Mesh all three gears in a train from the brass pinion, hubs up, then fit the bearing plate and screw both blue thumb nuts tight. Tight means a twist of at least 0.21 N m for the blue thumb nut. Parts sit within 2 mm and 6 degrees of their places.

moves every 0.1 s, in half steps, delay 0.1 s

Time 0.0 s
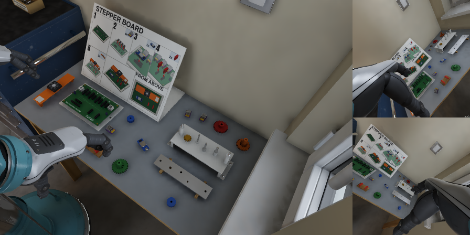C554 R464606289500600500568500573096t515488623i521606624m504606625e458517211 L409618345500600500432500427096t515512623i521394624m504394625e323578351

hold
Le506498515
Le513494536
Le521490551
Le525486554
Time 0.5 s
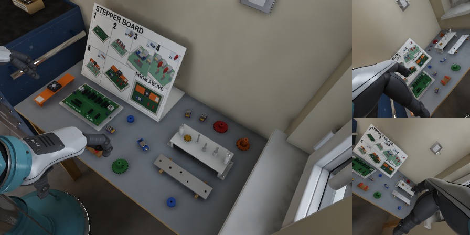C554 R464606289500600500568500573096t515488623i521606624m504606625e458517211 L409618345500600500432500427096t515512623i521394624m504394625e326577357

Le520486541
hold
hold
hold
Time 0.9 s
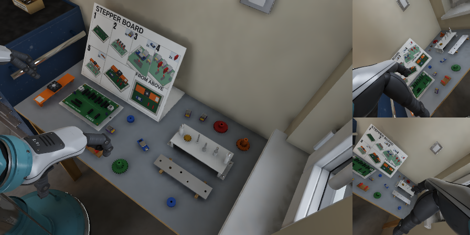C554 R464606289500600500568500573096t515488623i521606624m504606625e458517211 L409618345500600500432500427096t515512623i521394624m504394625e328575363

B502499504
B506497515
B513493530
B520490545
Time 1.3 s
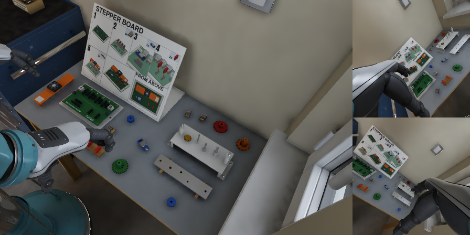C554 R466606295500600500565500576096t515488623i521606624m504606625e465517217 L409618348500600500435500424096t515512623i521394624m504394625e328576362

B526488556
B529487564
B531486569
B531486570
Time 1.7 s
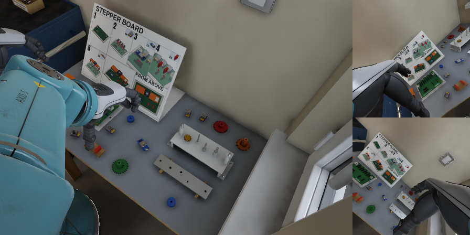C554 R478607322500600500549500587096t515488623i521606624m504606625e491517245 L412618363500600500451500413096t515512623i521394624m504394625e329575362

B529487566
B525488558
B520490547
B514493533
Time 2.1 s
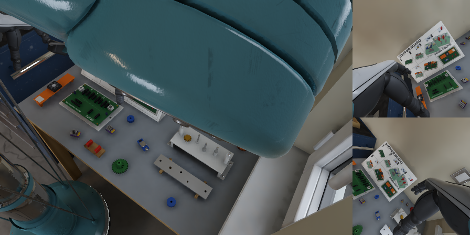C554 R484607349500600500533500594096t515488623i521606624m504606625e510517275 L411618378500600500467500406096t515512623i521394624m504394625e329575361

B508496518
hold
hold
hold
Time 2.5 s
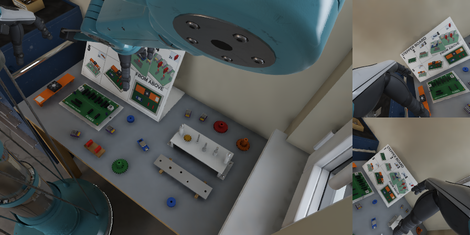C554 R484606353500600500530500595096t515488623i521606624m504606625e512517280 L411618380500600500470500405096t515512623i521394624m504394625e330575361

hold
hold
hold
R500506500e500506500 L500506500e500506500
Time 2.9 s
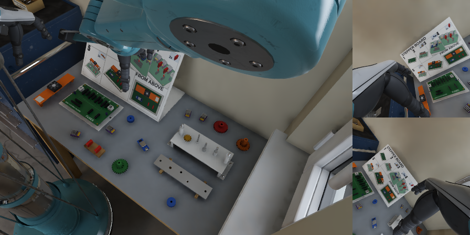C554 R484606353500600500530500595096t515488623i521606624m504606625e512517280 L411618380500600500470500405096t515512623i521394624m504394625e330576361

R500518498e500518500 L500518500e500518500
R500532500e500532500 L500532500e500532500
R500542500e498544498 L500542500e500540500
R500552500e495556495 L500552500e498544498
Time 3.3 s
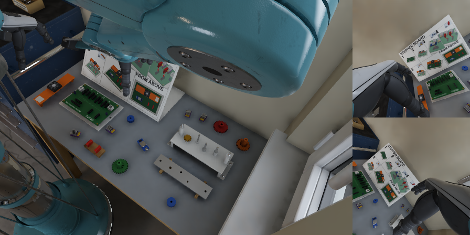C554 R484613353500600500530500595096t515488623i521606624m504606625e512524280 L411624380500600500470500405096t515512623i521394624m504394625e330581361

R500552500e497554495 L500552500e498544498
R500544500e498546500 L498544500e500542500
R500540500e500542500 L500540500e500542500
R500542500e500542500 L500542500e500542500
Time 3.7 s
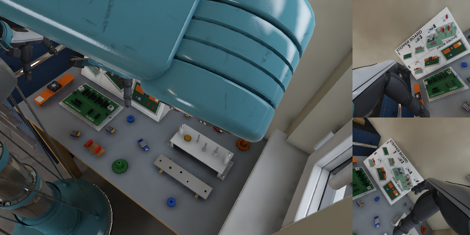C554 R484623353500600500530500595096t515488623i521606624m504606625e512534279 L411634380500600500470500405096t515512623i521394624m504394625e329590360

R500542500e500544500 L500544500e500542500
R500542500e500542500 L500542500e500542502
R498542500e500542502 L500542500e500542502
R498542500e502540502 L500540500e500542500
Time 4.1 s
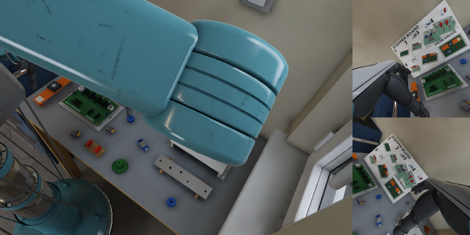C554 R484632353500600500530500595096t515488623i521606624m504606625e512543279 L411644380500600500470500405096t515512623i521394624m504394625e329599361

R500540500e502538502 L500538500e500542500
R500542500e500542500 L500542500e500542500
R500540500e500540500 L500542500e502542502
R500540500e502540502 L500540500e502542502
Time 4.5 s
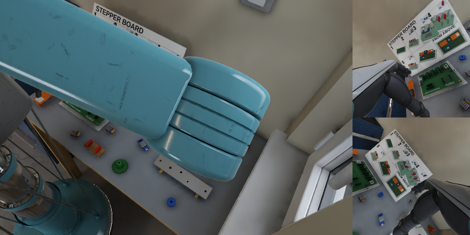C554 R484641353500600500530500595096t515488623i521606624m504606625e512552279 L411653380500600500470500405096t515512623i521394624m504394625e330608361

R500536502e503532505 L500536500e502542502
R500526500e507522509 L500526500e502540502
R502512500 L500512500
hold
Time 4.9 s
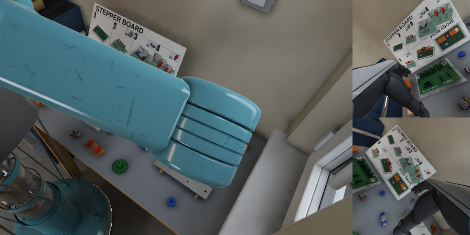C554 R484646353500600500530500595096t515488623i521606624m504606625e513557281 L411658380500600500470500405096t515512623i521394624m504394625e330616361

hold
hold
hold
R512502498500504500500
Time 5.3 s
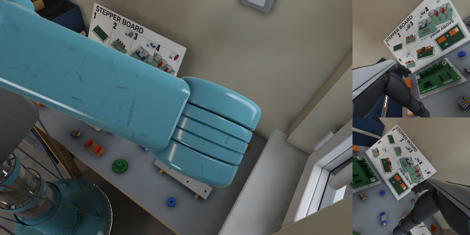C554 R484646353500600500530500595096t515488623i521606624m504606625e513557281 L411658380500600500470500405096t515512623i521394624m504394625e330616361

R527502496500508500500 L500502500
R542502492500512500500
R554502490500516500500
R563502487500520500500
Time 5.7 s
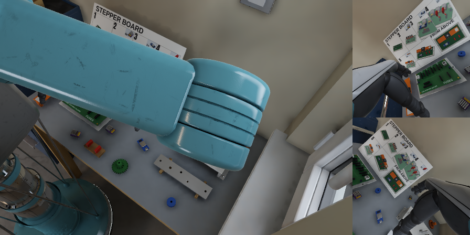C554 R492647352500600500538500593096t515488623i521606624m504606625e515550284 L411658380500600500470500405096t515512623i521394624m504394625e330616361

R567502485500522500500
R565504481500522500500
R567504481500522500500
R567506481500520500500
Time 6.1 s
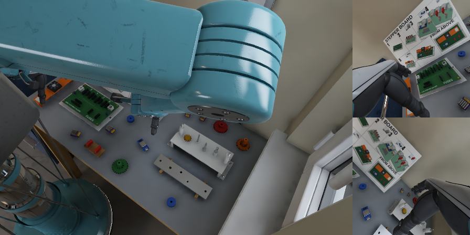C554 R506647348500600500552500585096t515488623i521606624m504606625e516541290 L411658380500600500470500405096t515512623i521394624m504394625e330616361

R567506483498520498500
R565504485498522498500
R567504485500522500500
R569504484500522500500
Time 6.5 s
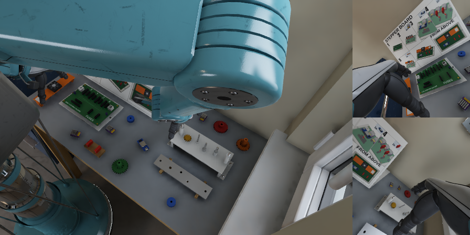C554 R520648345500600500565500576096t515488623i521606624m504606625e516538290 L411658380500600500470500405096t515512623i521394624m504394625e330616361

R571504484500522500500
R569504484500520500500
R565504485500520498500e501500504
R559504486500520498500
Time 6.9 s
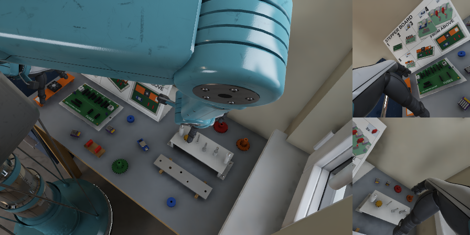C554 R535649341500600500576500565096t515488623i521606624m504606625e516538291 L411658380500600500470500405096t515512623i521394624m504394625e330616361

R550504489500516500500
R535502493500512500500
R523500495
R510500497500504500500
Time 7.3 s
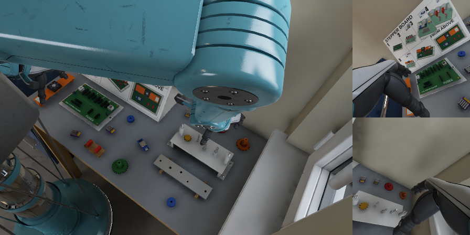C554 R543650340500600500581500558096t515488623i521606624m504606625e516539290 L411658380500600500470500405096t515512623i521394624m504394625e330615361

R504500501500502500500
hold
R500500500
hold
R504498503500500498500
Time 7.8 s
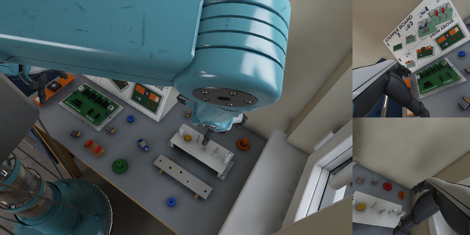C554 R544650340500600500582500557096t515488623i521606624m504606625e516539290 L411658380500600500470500405096t515512623i521394624m504394625e330615361

R514496512501500494500
R529492524503502490500
R542486534506502487500
R555480540507504483500
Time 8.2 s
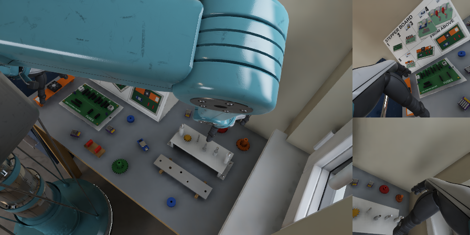C554 R549648344506600503582493557096t515488623i521606624m504606625e516542289 L411658380500600500470500405096t515512623i521394624m504394625e330615361

R563478541505508480500e492558471
R566478536503512482500e488568474
R564478531500512488500
R557482528499512494500e483574491
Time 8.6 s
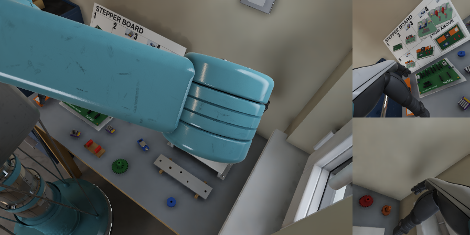C554 R564643352518598504585483550096t515488623i521606624m504606625e514555284 L411658380500600500470500405096t515512623i521394624m504394625e330616361

R546494519496512499500e480580497
R533504513495510505500e479578505
R519512511496506512500e480572513
R506516513498502516500e479562517
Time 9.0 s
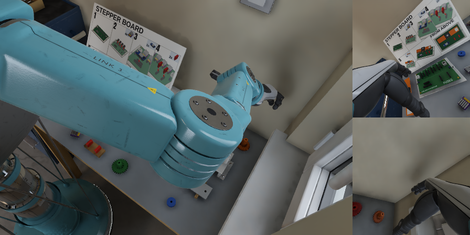C554 R571643355514599500589488544096t515488623i521606624m504606625e510571285 L411658380500600500470500405096t515512623i521394624m504394625e330616361

R498520514499500518500e481554519
R492518515500498516500e483544520
R490514513500496512500
R493508509501496506500e493518509
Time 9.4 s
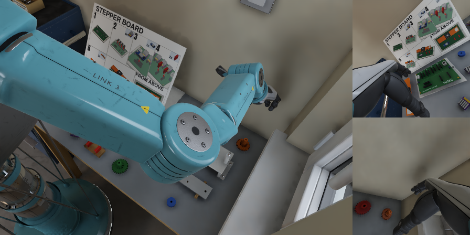C554 R569647358501600500589499545096t515488623i521606624m504606625e507580289 L411658380500600500470500405096t515512623i521394624m504394625e330616361

R495504503502498502500
hold
R500500500
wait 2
R500504500 L500498500
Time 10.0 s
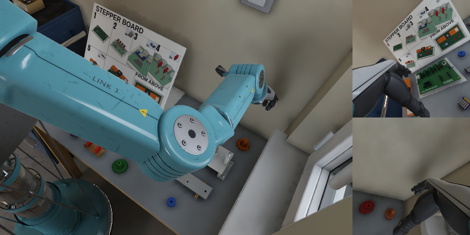C554 R568647359500600500589500546096t515488623i521606624m504606625e506581289 L411658380500600500470500405096t515512623i521394624m504394625e330616361

R500510500e500510502 Le502508502
R500516500e500516502 L500500500e502514502
R500512500 L500502500
hold
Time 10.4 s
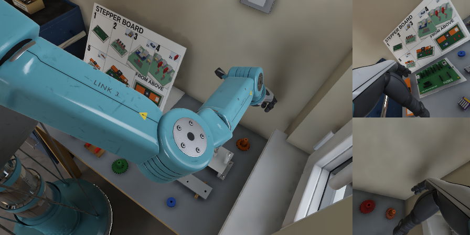C554 R568650359500600500589500546096t515488623i521606624m504606625e506583289 L411658380500600500470500405096t515512623i521394624m504394625e330618361

hold
hold
hold
L498494516500502500500
L497488536500506500500
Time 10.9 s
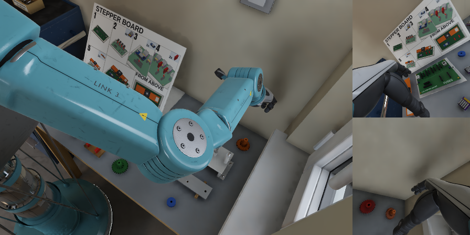C554 R568650359500600500589500546096t515488623i521606624m504606625e506583289 L411658381500600500470500405096t515512623i521394624m504394625e330618362

L494480554500510500500
L495476564500512500500
L497472564500512500500
L500470557500514500500
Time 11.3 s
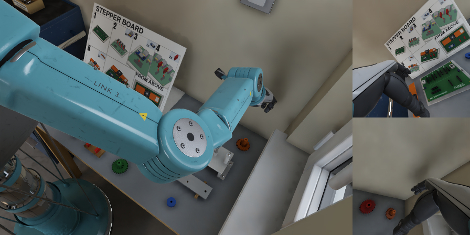C554 R568650359500600500589500546096t515488623i521606624m504606625e506583290 L410653393500600500462500407096t515512623i521394624m504394625e327615370

L503468537500520500500e490484543
L505468519500526500500
L509468509500530500500
L509468509500530500500
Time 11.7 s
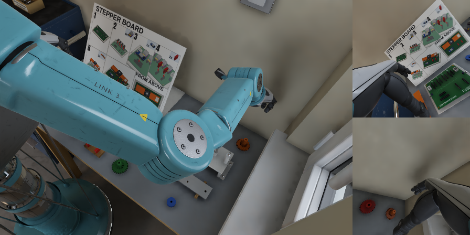C554 R568650359500600500589499546096t515488623i521606624m504606625e506584289 L411646399500600500446500416096t515512623i521394624m504394625e325611378

L507470507500532500500
L505470507500532500500
L505470507500532498500
L505470507500530500500
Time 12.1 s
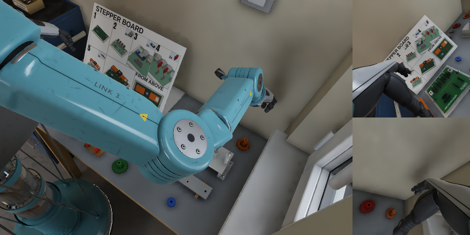C554 R568650359500600500589499546096t515488623i521606624m504606625e506584289 L412640400500600501428500431096t515512623i521394624m504394625e323607384

L503470505500532500500
L504470503500532500500
L504470503498532500500
L504470503498530500500e493470531
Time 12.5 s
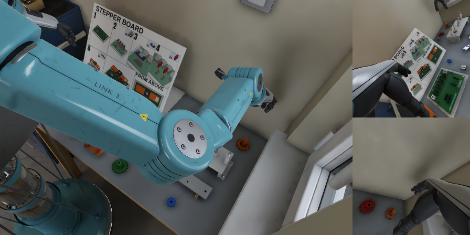C554 R568650359500600500589499546096t515488623i521606624m504606625e506584289 L413633401500600500414500449096t515512623i521394624m504394625e321602390

L501474504500528500500
L500480502500524500500
L500486500498516500500
L500492500498510500500
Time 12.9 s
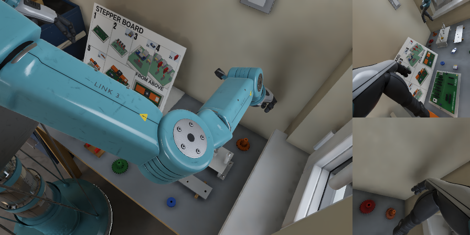C554 R568650359500600500589500546096t515488623i521606624m504606625e506584289 L413629401500600500406500465096t515512623i521394624m504394625e320597395

L500496500500506500500
L500498500
hold
hold
R500504500 L500506498
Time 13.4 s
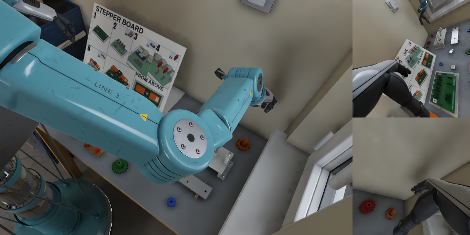C554 R568650359500600500589500546096t515488623i521606624m504606625e506584289 L413628402500600500405500467096t515512623i521394624m504394625e319597395

R500516500e495522503 L500518498e503522494
R500532500e493544503 L500532500e505544493
R500544500e493558505 L500544500e505558493
R500554500e491560507 L502552502e503560490
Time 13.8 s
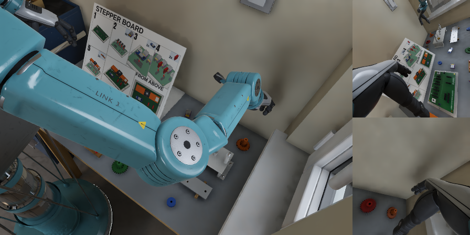C554 R568656359500600500589500546096t515488623i521606624m504606625e505591290 L413634401500600500405500467096t515512623i521394624m504394625e320605394

R500552500e493556507 L500552500e503556490
R500544500500500500500e495550505 L500546500e503550496
R500538500e497546504 L500540500e502548498
R500542500e497548504 L500540500e504548499
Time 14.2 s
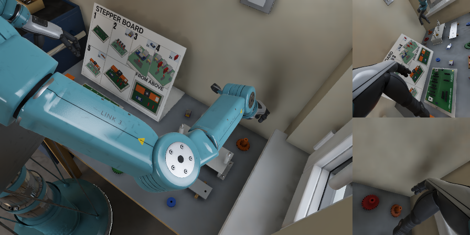C554 R568665359500600500589500546096t515488623i521606624m504606625e504600291 L413644401500600500405500467096t515512623i521394624m504394625e320613392

R500542500e495548503 L500540500e504550499
R500540500e495550503 L500540500e504550499
R500538500e496550501 L500538500e504550499
R500532500e496548499 L500532500e506548501
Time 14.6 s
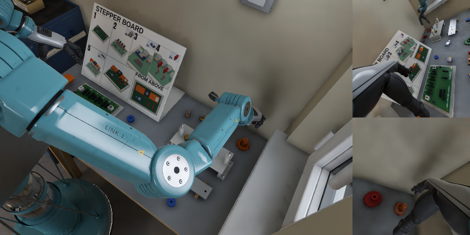C554 R568675359500600500589500546096t515488623i521606624m504606625e502613291 L413653401500600500405500467096t515512623i521394624m504394625e321626392

R500516502e496536499 L500518500e506536501
L500504500
hold
hold
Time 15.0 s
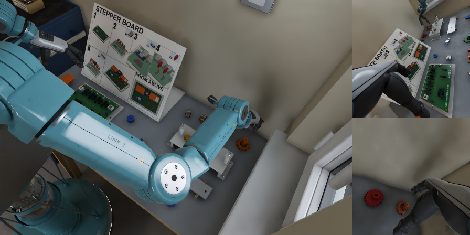C554 R568677359500600500589500546096t515488623i521606624m504606625e502618291 L413655401500600500405500467096t515512623i521394624m504394625e322631392

hold
R500502500
R502502498t500506501i500494501m500494500
R506504499t500508501i500491501m500495500
R510504499t500508502i500494501m500495500
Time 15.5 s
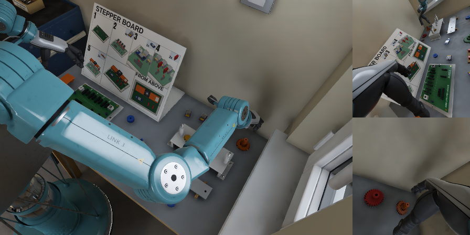C554 R569677359500600500589500546096t515491624i521602625m504603625e502618291 L413655401500600500405500467096t515512623i521394624m504394625e322631392

R512506500t500503500
R512506500t500504500i500495500m500495500
R510506499i500496500m500495500
R510506499t500504500i500496500m500494500
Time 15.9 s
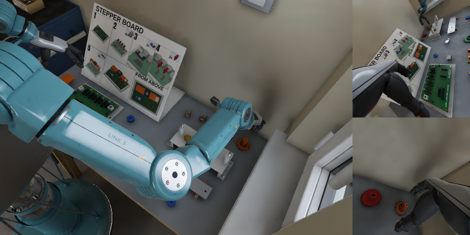C554 R571678359500600500589500546083t515498625i521595626m504598625e503617293 L413655401500600500405500467096t515512623i521394624m504394625e322631392

R510506497t500505500i500496500m500491500
R510508497m500495500
R508508497t500504500i500497500m500495500
R508508499t500504500i500496500m500496500
